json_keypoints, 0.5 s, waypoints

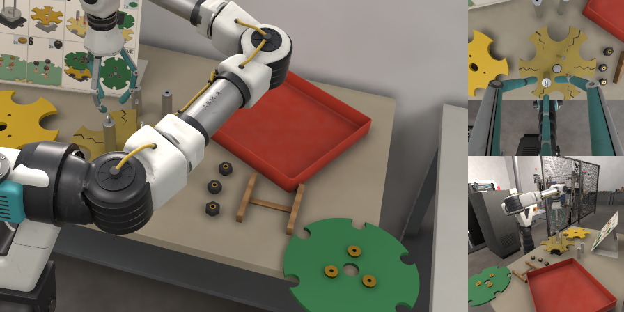R 472 -52 216, 1 0 -100, -61 -79 -1, 43, tips 0 -28 200, 24 14 200, -24 14 199. Base. Camera -632 -438 1140, 73 6 -68, 14 -99 7
{"arm": {"points": [470.5, -52.9, 335.5, 491.1, -27.2, 215.9, 452.7, -77.6, 215.2], "thumb": [0.0, -28.0, 199.6], "index": [24.3, 14.0, 199.8], "middle": [-24.3, 14.4, 199.1]}, "base": [0.0, 0.0, 0.000]}

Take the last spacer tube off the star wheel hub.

{"arm": {"points": [459.3, -53.2, 253.6, 471.6, -35.8, 133.7, 446.2, -69.3, 133.6], "thumb": [0.0, -16.2, 199.6], "index": [13.6, 7.6, 199.8], "middle": [-14.0, 8.3, 199.3]}, "base": [0.0, 0.1, 0.000]}
